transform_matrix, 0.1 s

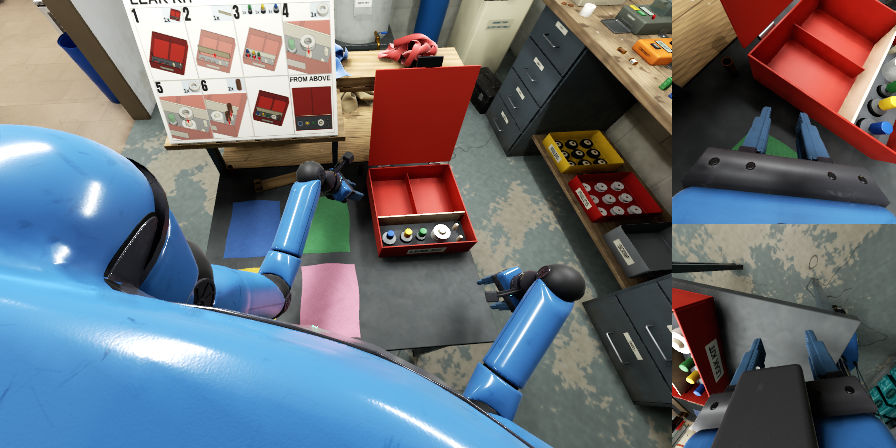R 464 -257 78, 13 16 -98, -63 -75 -21, 59. L 604 210 95, 54 -37 -75, -56 -83 0, 37. Base. Head 26 60. Camera 90 29 825, 45 22 -87, 44 -90 0
right matrix: 0.762 -0.634 0.131 0.464 -0.647 -0.746 0.159 -0.257 -0.003 -0.205 -0.979 0.078; gripper: 0.059
left matrix: 0.624 -0.560 0.545 0.604 -0.424 -0.828 -0.366 0.210 0.657 -0.002 -0.754 0.095; gripper: 0.037
base: 0.000 0.000 0.000
head: 0.451 1.050

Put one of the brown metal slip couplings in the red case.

right matrix: 0.762 -0.634 0.130 0.464 -0.647 -0.746 0.158 -0.257 -0.003 -0.205 -0.979 0.078
left matrix: 0.645 -0.496 0.581 0.637 -0.371 -0.868 -0.330 0.235 0.669 -0.003 -0.744 0.084
head: 0.449 1.050
